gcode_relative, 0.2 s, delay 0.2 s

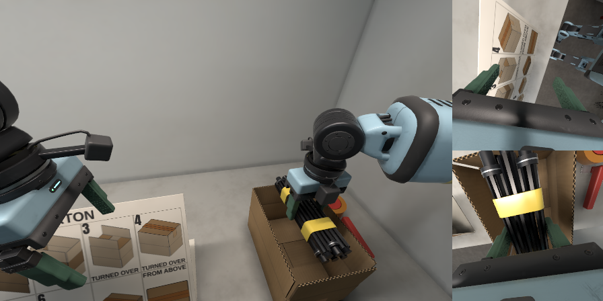R 447 -186 1014, 0 0 -100, 20 -98 0, 61. L 329 202 1109, 3 -17 -99, -98 -18 0, 100. Base. Head 0 34. Camera 186 0 1365, 83 0 -56, 0 -100 0

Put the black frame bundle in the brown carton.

T1 G91 G1 X-1.7 Y0.1 Z-22.7 A0.0 B0.0 C0.0 S50.9
